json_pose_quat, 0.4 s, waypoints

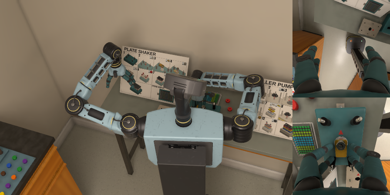R 452 -51 84, -1 -7 -100, -96 28 -1, 38, tips 19 -27 131, 19 27 131, -19 26 131, -19 -27 131. L 379 347 344, 0 0 -100, 0 -100 0, 112, tips 19 66 131, 19 -66 131, -19 -66 131, -19 66 131. Base. Camera -830 -96 1638, 64 17 -75, 12 -99 -12
{"right": {"position": [0.452, -0.051, 0.084], "rotation": [0.026, 0.599, -0.800, 0.023], "gripper": 0.038, "thumb": [0.019, -0.027, 0.131], "index": [0.019, 0.027, 0.131], "middle": [-0.019, 0.026, 0.131], "ring": [-0.019, -0.027, 0.131]}, "left": {"position": [0.379, 0.347, 0.344], "rotation": [0.001, 1.000, 0.000, -0.001], "gripper": 0.112, "thumb": [0.019, 0.066, 0.131], "index": [0.019, -0.066, 0.131], "middle": [-0.019, -0.066, 0.131], "ring": [-0.019, 0.066, 0.131]}, "base": [0.000, 0.000, 0.000]}

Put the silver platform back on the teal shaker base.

{"right": {"position": [0.449, -0.030, 0.126], "gripper": 0.112, "thumb": [0.019, -0.066, 0.131], "index": [0.019, 0.066, 0.131], "middle": [-0.019, 0.067, 0.131], "ring": [-0.019, -0.066, 0.131]}, "left": {"position": [0.379, 0.347, 0.345]}}
